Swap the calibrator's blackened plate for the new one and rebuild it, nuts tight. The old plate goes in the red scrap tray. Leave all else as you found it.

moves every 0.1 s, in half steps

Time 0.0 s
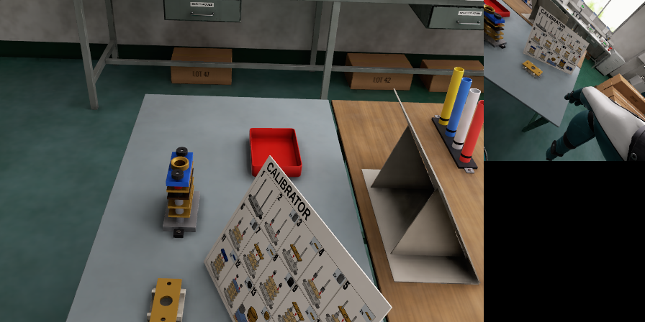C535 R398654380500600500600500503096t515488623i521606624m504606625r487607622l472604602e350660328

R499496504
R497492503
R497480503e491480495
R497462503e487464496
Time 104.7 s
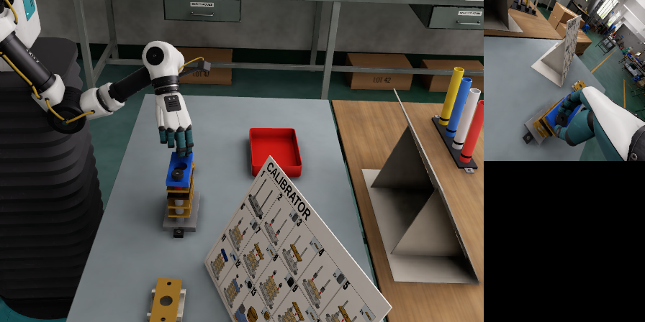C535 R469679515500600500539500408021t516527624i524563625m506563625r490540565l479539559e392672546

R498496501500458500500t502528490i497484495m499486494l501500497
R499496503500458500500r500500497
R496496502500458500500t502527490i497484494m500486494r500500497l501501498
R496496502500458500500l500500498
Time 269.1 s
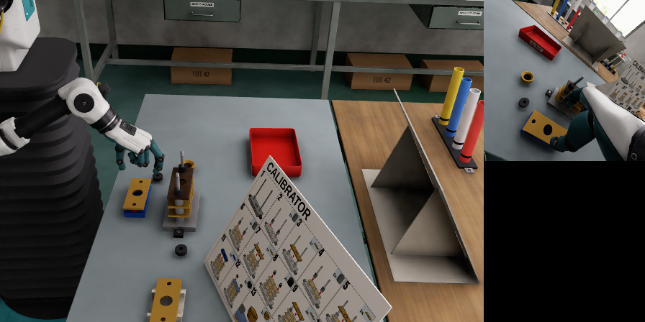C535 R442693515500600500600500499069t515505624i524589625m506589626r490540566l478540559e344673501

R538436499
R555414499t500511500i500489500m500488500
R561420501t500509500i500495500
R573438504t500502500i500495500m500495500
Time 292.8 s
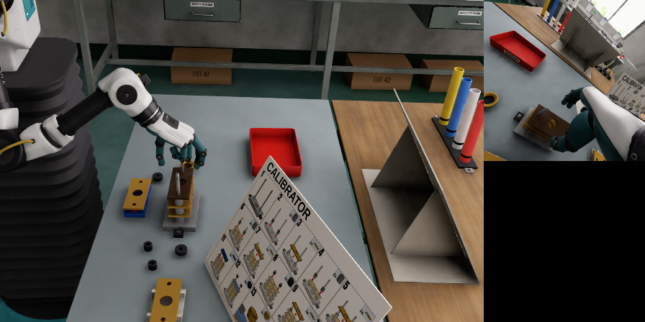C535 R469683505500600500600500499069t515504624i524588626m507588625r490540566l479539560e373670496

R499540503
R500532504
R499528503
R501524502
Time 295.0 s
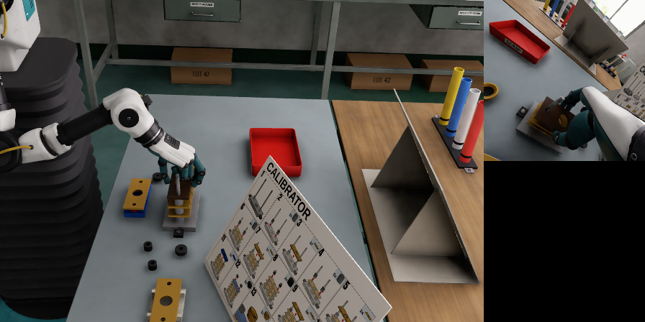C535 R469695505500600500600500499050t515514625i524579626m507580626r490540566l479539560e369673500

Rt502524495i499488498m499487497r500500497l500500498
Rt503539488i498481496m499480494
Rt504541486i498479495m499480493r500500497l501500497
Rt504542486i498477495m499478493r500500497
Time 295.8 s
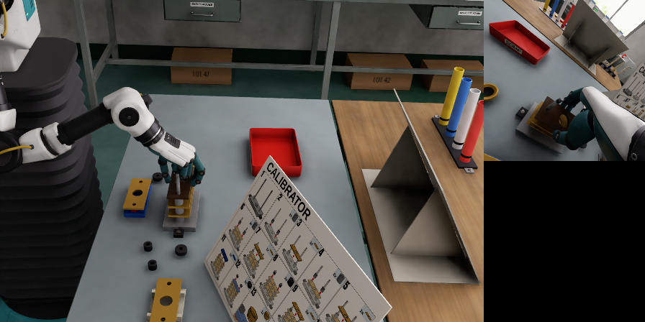C535 R469694505500600500600500499045t515517624i523577625m506577625r490540560l479539554e369672500

R499474503
R499474503r500501497l500501498
R499474503
R499474503
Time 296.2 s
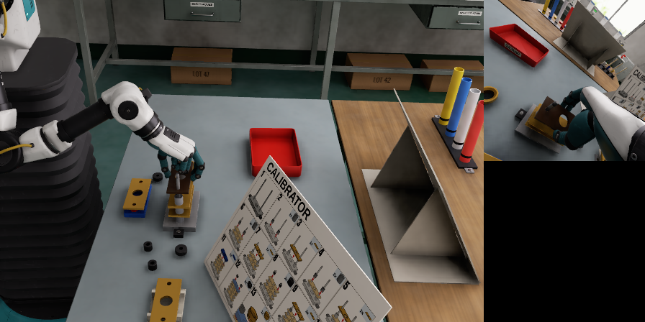C535 R469690505500600500600500499045t515517624i523577625m506577625r490541557l479540552e370672499

R498474501
R498476501r500501499l500501499
R498478501
R499478503
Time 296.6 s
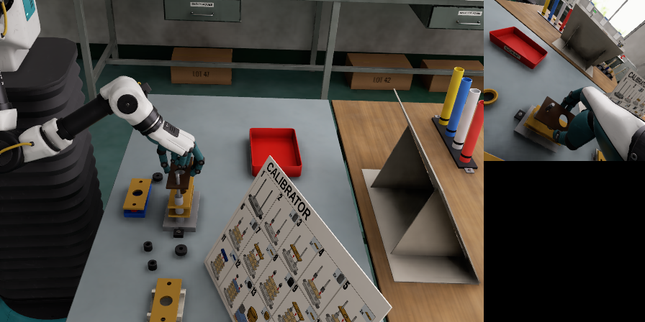C535 R469687505500600500600500499045t515517624i523577625m506577625r490542556l478541551e371671497

R499476503
R499476503
R498476501
R498476501
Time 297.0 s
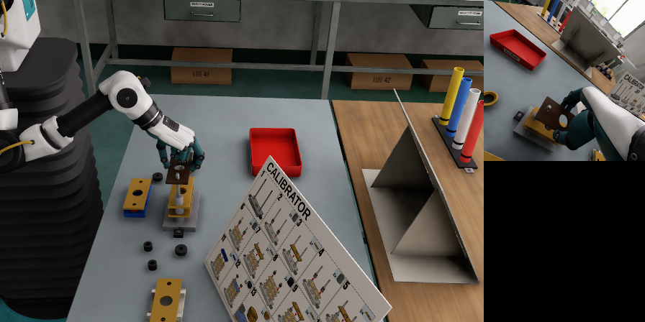C535 R469683505500600500600500499045t515517624i523577625m506577625r490542556l478541551e373670496

R497476504
R497478504
R499478503
R498476501
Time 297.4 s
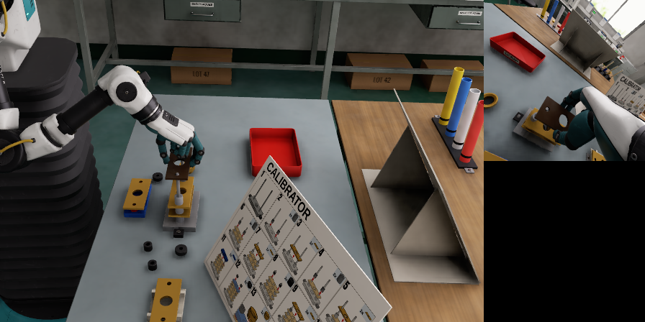C535 R469679505500600500600500499045t515517624i523577625m506577625r490542556l478541551e374669494

R498474501
R499476503
R499480503
R499486503
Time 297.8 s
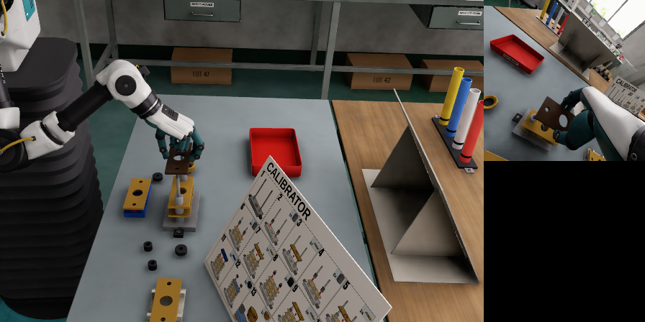C535 R469676505500600500600500499045t515517624i523577625m506577625r490542556l478541551e376667493

R499492503
hold
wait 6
R505494506
R514492511
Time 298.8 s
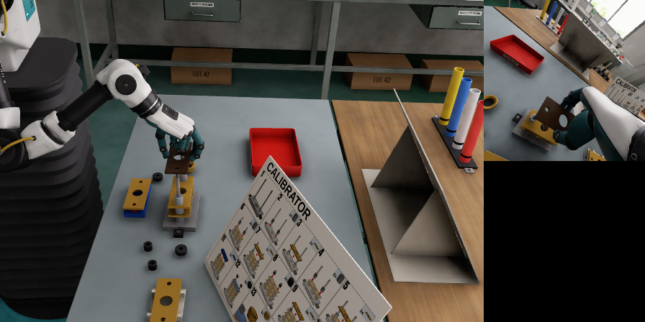C535 R469676505500600500600500499045t515517624i523577625m506577625r490542556l478541551e376667493

R527488518
R539484525
R550484538
R557486548
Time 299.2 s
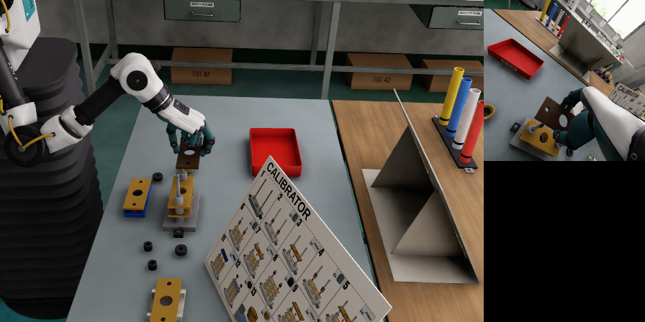C535 R476674509500600500600500499045t515517624i523577625m506577625r490542556l478541551e386670505

R555490558500498500500
R553490563500496500500
R550492565
R550494565499498498500
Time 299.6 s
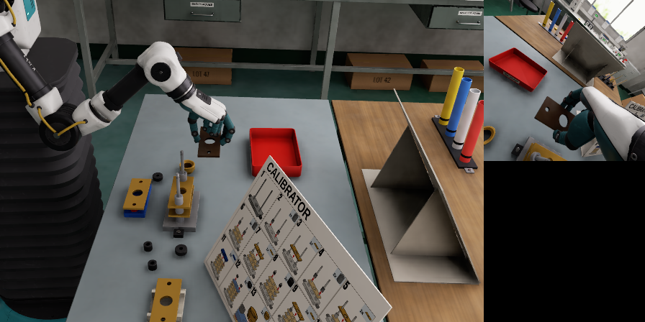C535 R487673520499600501600501501045t515517624i523577625m506577625r490542556l478541551e398669524

R552496566499498498500
R553496567499496498500
R554494569
R555496571499496498500
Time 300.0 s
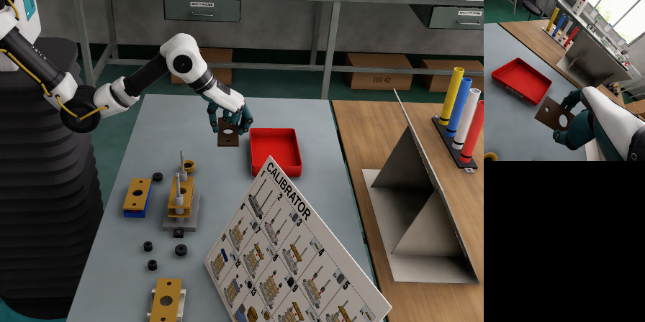C535 R498674533500600500600500503045t515517624i523577625m506577625r490542556l478541551e406664538

R556496568
R556500564
R557502561
R559506560
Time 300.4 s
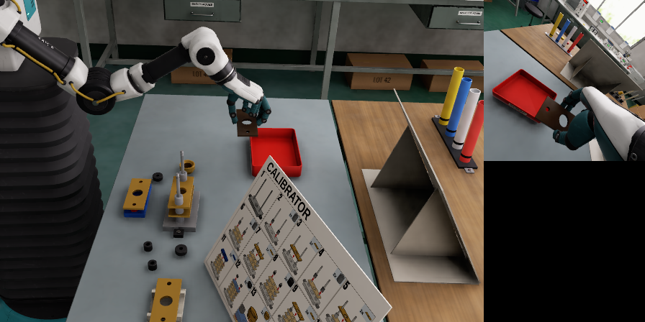C535 R510675546500600500600500504045t515517624i523577625m506577625r490542556l478541551e413657548

R560506559
R561508557
R558508554
R554508551
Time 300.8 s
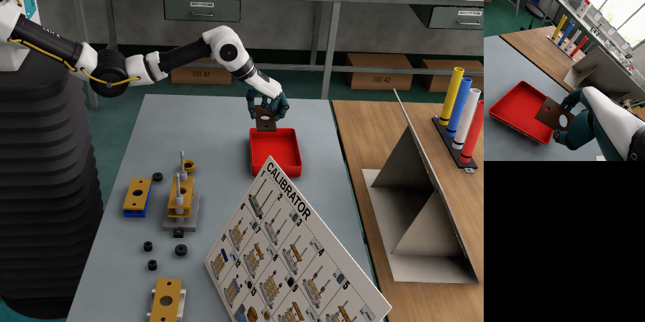C535 R522677556500600500600500504045t515517624i523577625m506577625r490542556l478541551e421647553

R546506544
R537504535
R526500525
R513498518
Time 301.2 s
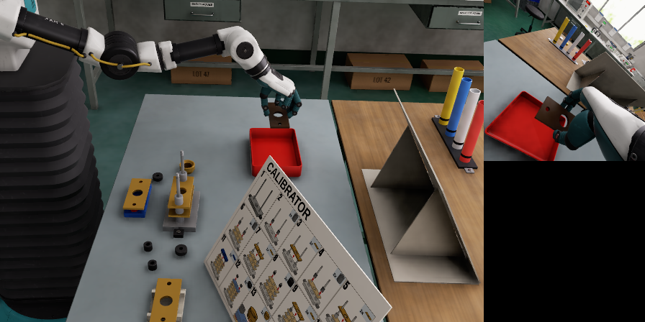C535 R530679564500600500600500504045t515517624i523577625m506577625r490542556l478541551e427636556

R504496509
R500496504500500500500
hold
hold
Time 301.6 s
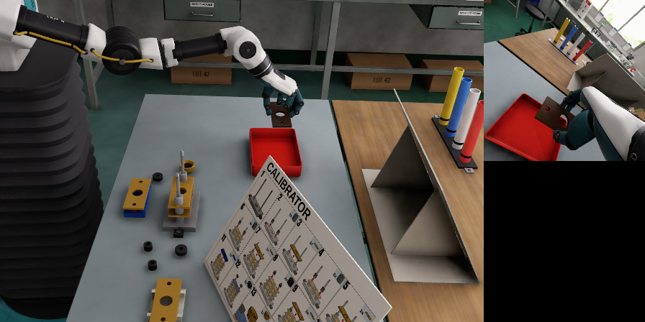C535 R531679565500600500600500504045t515517624i523577625m506577625r490542556l478541551e428634556

hold
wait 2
R494494501
hold
hold
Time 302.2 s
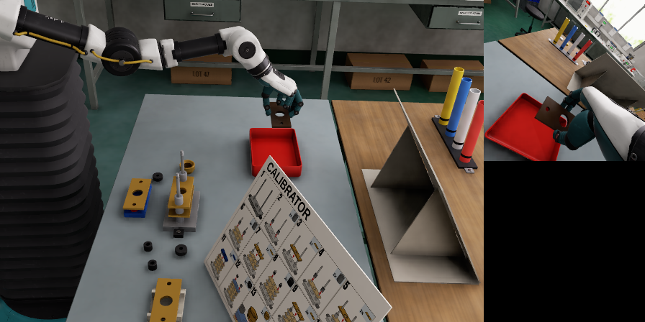C535 R531680565500600500600500504045t515517624i523577625m506577625r490542556l478541551e427635556

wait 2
R496502504e503506501
R496516504e503522501
R495536503e503542501
R498548501e502552499
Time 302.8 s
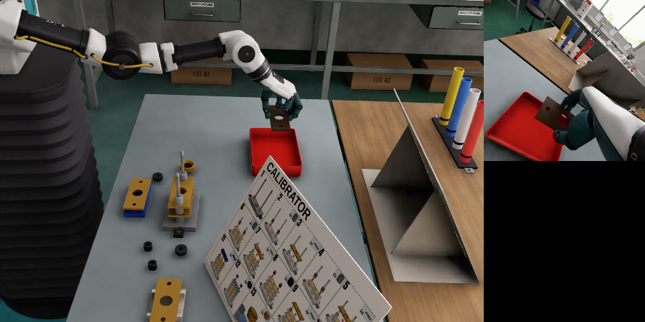C535 R531684565500600500600500504045t515517624i523577625m506577625r490542556l478541551e427639557

R498552501e504554500
R498544501e504552500
R496538502e503552501
R496536502e503550501
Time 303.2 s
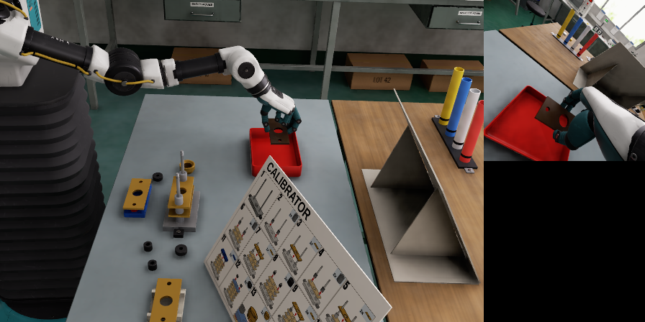C535 R531694565500600500600500504045t515517624i523577625m506577625r490542556l478541551e427650557

R496534502e505550502
R496534502e505550502
R497534504e505550502
R496536502e505552502
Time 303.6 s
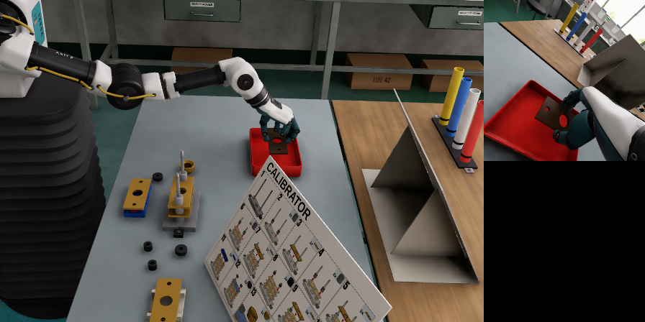C535 R531703565500600500600500504045t515517624i523577625m506577625r490542556l478541551e427661557

R498532501e505550502
R498522501e505550502
Re507536501
hold
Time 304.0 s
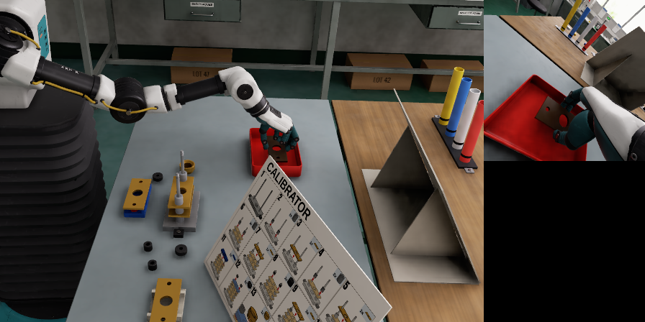C535 R531709565500600500600500504045t515517624i523577625m506577625r490542556l478541551e428671558

hold
hold
hold
hold
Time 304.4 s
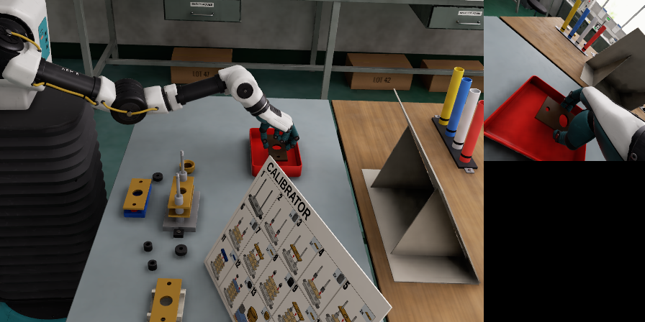C535 R531708565500600500600500504045t515517624i523577625m506577625r490542556l478541551e428671558

hold
hold
hold
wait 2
R496504502
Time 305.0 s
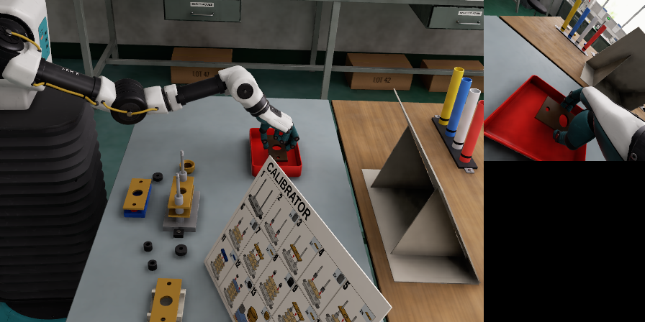C535 R531708565500600500600500504045t515517624i523577625m506577625r490542556l478541551e428671558

R495512503
R496520504
R496522504
R496520504
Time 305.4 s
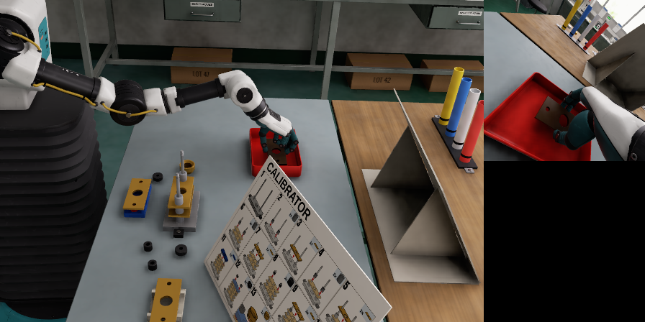C535 R531712565500600500600500504045t515517624i523577625m506577625r490542556l478541551e427672558

R495516503
R496512502
R496512502
R496506502
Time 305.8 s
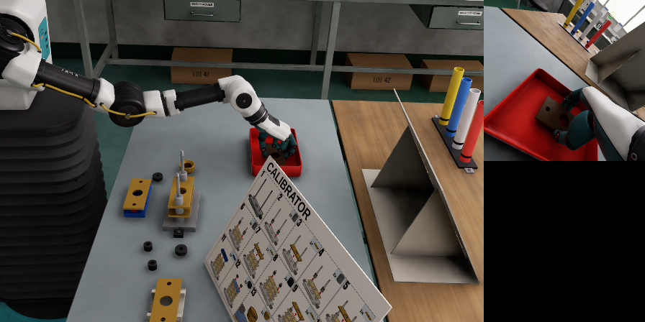C535 R530716566500600500600500504045t515517624i523577625m506577625r490542556l478541551e427673558

hold
hold
hold
R498496501t502523495i499488498m500489497
Rt500499500i500499500m500499500
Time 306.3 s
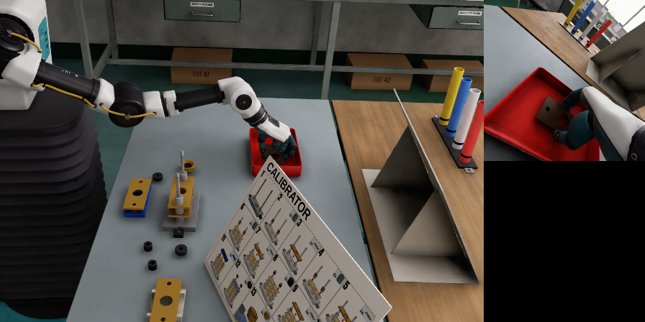C535 R530716566500600500600500504046t515517624i523577625m506578625r490542556l478541551e427673558

R498496501t500498500i500502500m500502500
Rt500497500i500505500m500504500
Rt500490499i500511500m500511500r500499502l500499501
Rt500491500i500507500m500507500r500497503l501497503
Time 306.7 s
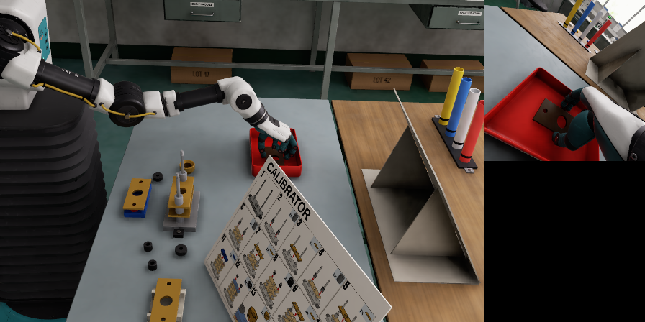C535 R530716566500600500600500504056t514511624i523583626m506583625r490542557l478541551e427673558

Rt500495500i500503500m500503500r500499506l500498505
Rt501501500
Ri500499500r500499503l500500503
Rr500500502
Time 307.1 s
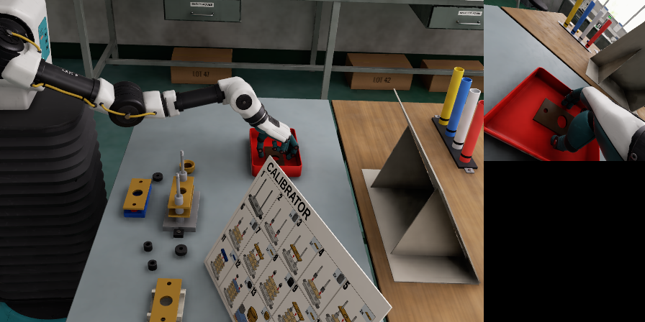C535 R530716566500600500600500504064t515507624i523586626m506586625r490540562l478539556e427673558

Rt500501500r500500502l501500502
Rr500500502
Rr500500502l500500502
Rr500500502
R498486501e502488499
R498470501l500500501e501470497
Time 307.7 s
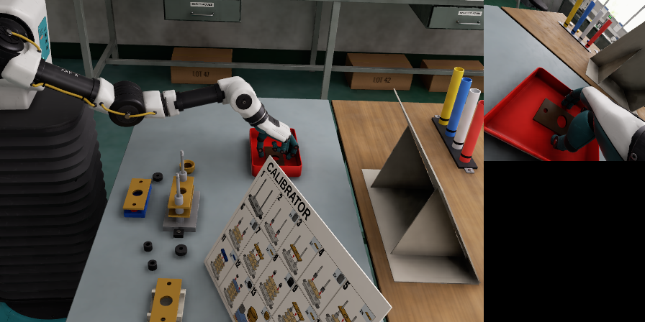C535 R530715566500600500600500504063t515508624i523586626m506586625r490540566l478539559e427673558

R498452501e501450497
R498442501499500498500e501440497
R498442501e501438497
R496450502e501440497
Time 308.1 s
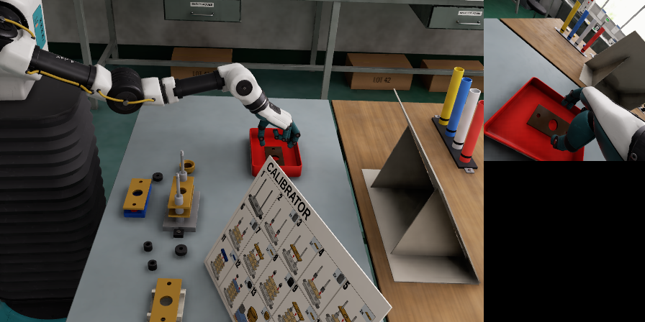C535 R530705565501600500600499504063t515508624i523586626m506586625r490540566l478539560e427663557

R496456502e500440496
R498454501e500438496
R498454501e503438496
R496454502e503440496
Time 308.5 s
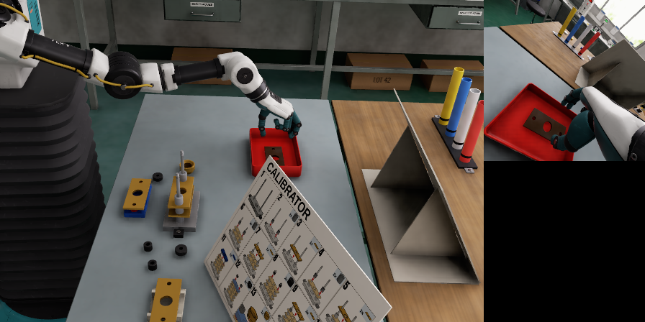C535 R530696565500600500600500504063t515508624i523586626m506586625r490540566l478539560e427651557

R496456502e501440497
R496454502e503438496
R496458502e503436496
R496468502e503442496
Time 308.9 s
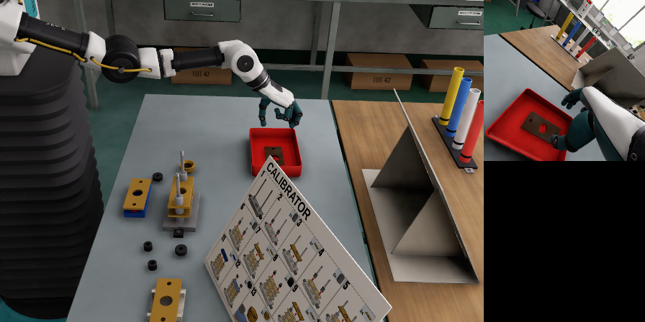C535 R530688565501600500600499504063t515508624i523586626m506586625r490540566l478539560e426640557

R496486502501500502500e503464496
hold
hold
hold
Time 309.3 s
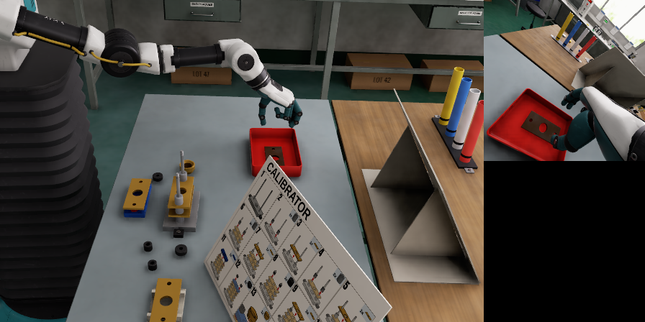C535 R530688565499600500600501504063t515508624i523586626m506586625r490540566l478539560e427636556

hold
hold
R491490495t500497500i500503500m500503500
R482484486
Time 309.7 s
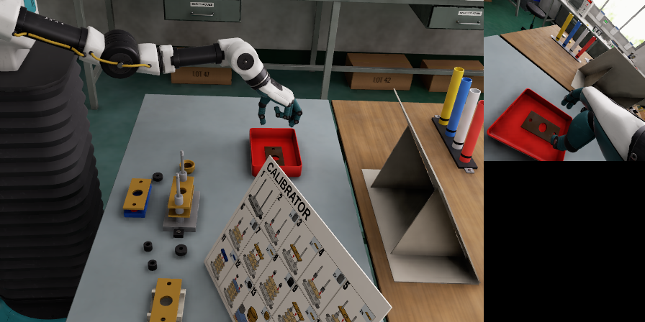C535 R530688565500600500600500504064t515507624i523586626m506586625r490540566l478539560e426636556

R467476474
R453468463
R441462449
R437456440
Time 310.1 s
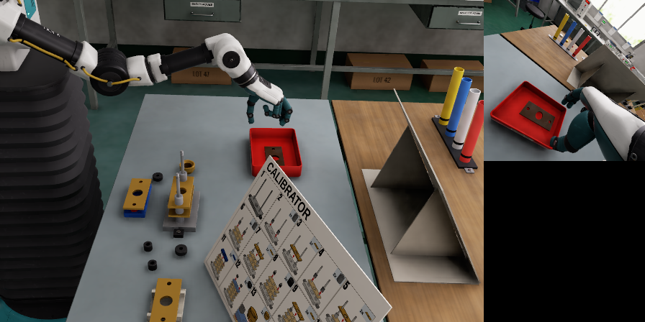C535 R521682557500600500600500504068t515505624i523589626m506589625r490540566l478539560e419648554

R432454435
R432454435
R433460433
R439468430
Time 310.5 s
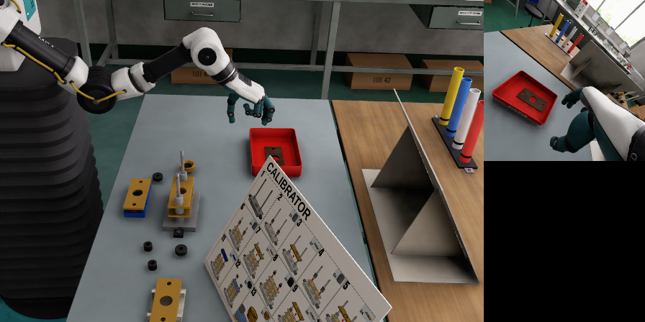C535 R508674544500600500600500504068t515505624i523589626m506589625r490540566l478539560e412658548

R444478423498502501500
R450486416
R450490413500504500500
R450492413
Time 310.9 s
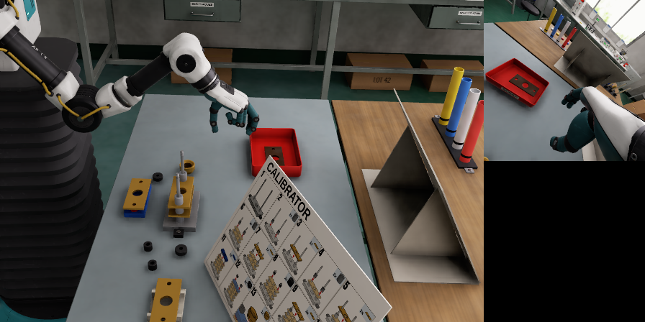C535 R498672527501600500600499502068t515505624i523589626m506589625r490540566l478539560e407664535

R447494415501504502500
R447494415
R450494416
R450496413500502500500
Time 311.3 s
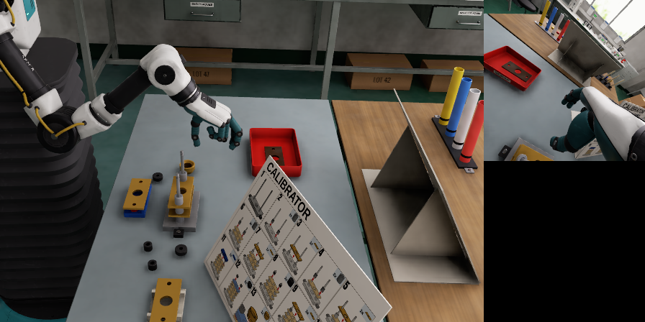C535 R488672510500600500600500501068t515505624i523589626m506589625r490540566l478539560e399667515

R456500410
R464502409500502500500
R473504409
R477506409
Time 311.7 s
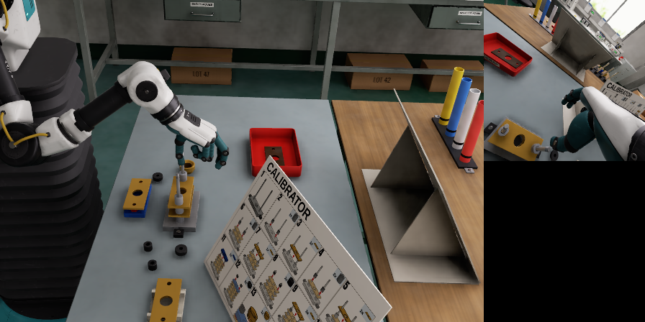C535 R481673492500600500600500500068t515505624i523589626m506589625r490540566l478539560e387661490

R481508407
R484510403
R486512404
R486514404
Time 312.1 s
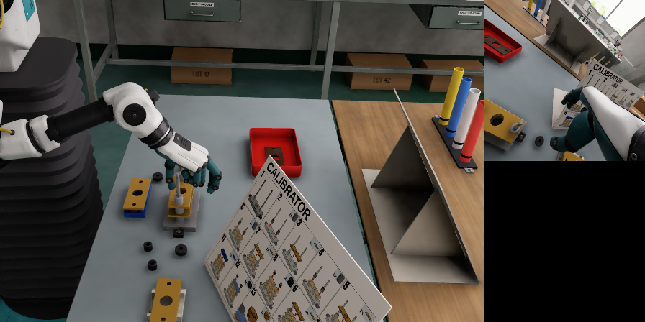C535 R478676473500600500600500500068t515505624i523589626m506589625r490540566l478539560e376647470

R485520407
R483528410
R483536415
R483542417
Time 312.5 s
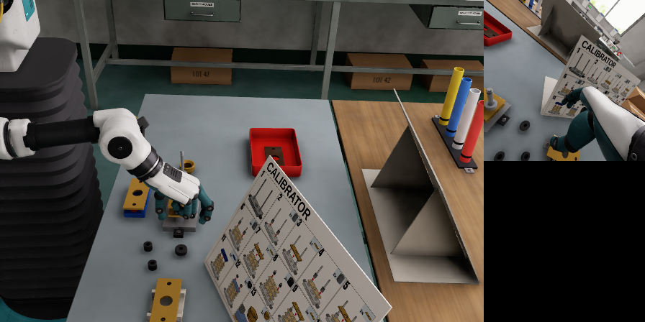C535 R475682455500600501600500500068t515505624i523589626m506589625r490540566l478539560e371635461

R483544417
R482546418
R478552424
R476560429
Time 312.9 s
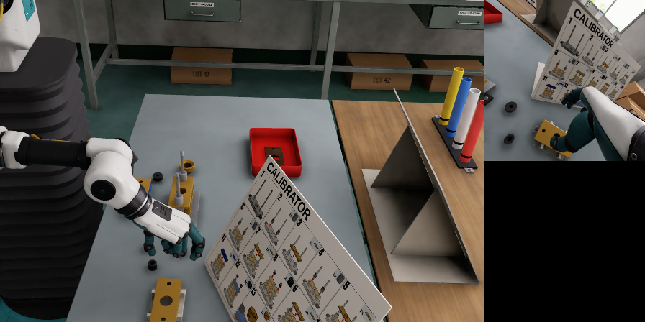C535 R471693439500600501600500500068t515505624i523589626m506589625r490540566l478539560e371634461

R477562440
R480560454
R484552472
R488544486
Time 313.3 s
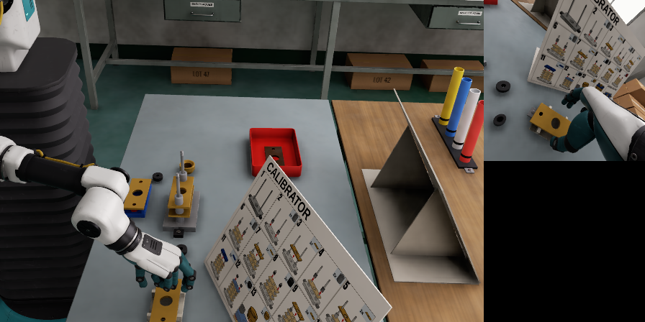C535 R468704431500600501600500500068t515505624i523589626m506589625r490540566l478539560e373640464

R495532494
R497524499
R499512503
hold
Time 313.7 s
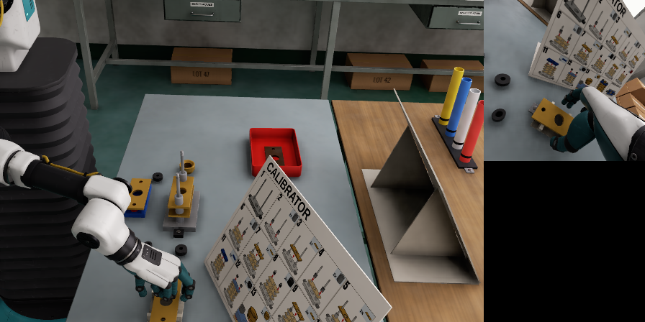C535 R468709429500600500600500500068t515505624i523589626m506589625r490540566l478539560e375643467

hold
hold
hold
hold
R500496504
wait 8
R502502504
R502510504500502500500
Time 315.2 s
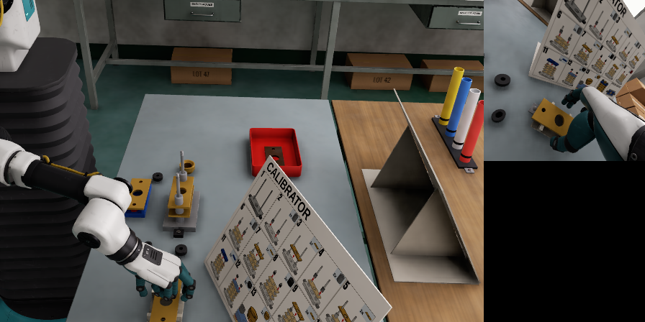C535 R468710430500600500600500500068t515505624i523589626m506589625r490540566l478539560e376643467

R504516503
R501516502
R502514504
R500510504
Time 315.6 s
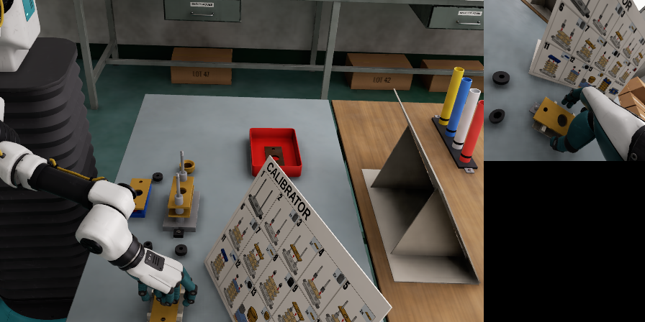C535 R469714430500600501600500499068t515505624i523589626m506589625r490540566l478539560e379646470

R499504503
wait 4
R497496504
hold
hold
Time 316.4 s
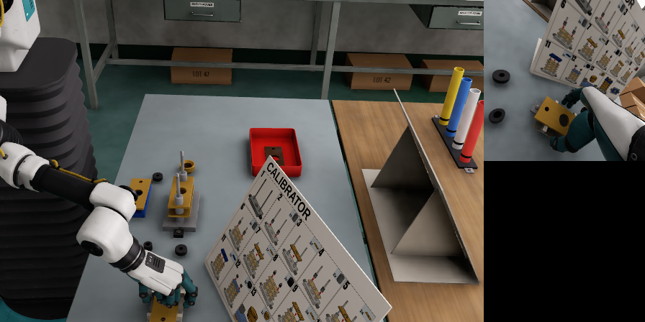C535 R469715430500600500600500499068t515505624i523589626m506589625r490540566l478539560e379646471

hold
Rt500507500i500496500m500495500
hold
Ri500496500m500495500
Rt500505500i500496500m500495500
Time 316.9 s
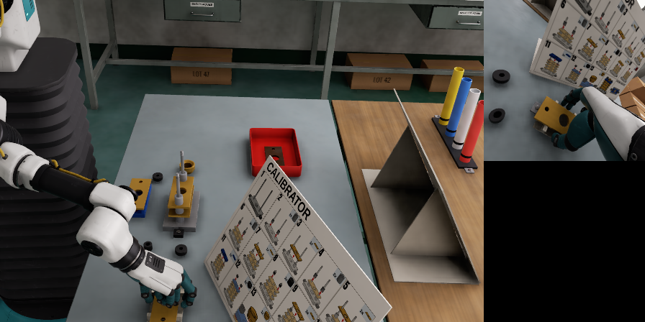C535 R469715430500600500600500499057t515512624i523584626m506583625r490540566l478539560e379646471

Rt500504500i500496500m500495500
Rt500504500i500495500m500495500
Rt500499500i500495500m500495500
Ri500495500m500499500
